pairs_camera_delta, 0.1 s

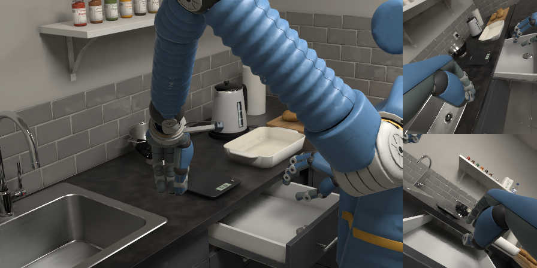R 311 175 1880, -59 48 65, -57 -82 9, 37, tips 27 44 198, 37 106 200, 7 106 199, -22 106 194. L -59 140 1532, 3 92 39, 11 39 -92, 0, tips 26 -70 196, 37 -87 200, 8 -82 198, -22 -85 194. Camera 1727, -3 -94 -33

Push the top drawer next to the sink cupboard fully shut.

R: position x=+55 y=+7 z=-44 rotation rx=+3.4 ry=-0.8 rz=+8.0 grip=-1 thumb thumb_x=+0 thumb_y=+0 thumb_z=+0 index index_x=+0 index_y=+0 index_z=+0 middle middle_x=+0 middle_y=+0 middle_z=+0 | L: position x=+0 y=+0 z=+0 rotation rx=-0.1 ry=+0.0 rz=+0.1 thumb thumb_x=+3 thumb_y=-24 thumb_z=-9 index index_x=-1 index_y=+17 index_z=-7 middle middle_x=+0 middle_y=+5 middle_z=-2 ring ring_x=+0 ring_y=+0 ring_z=+0
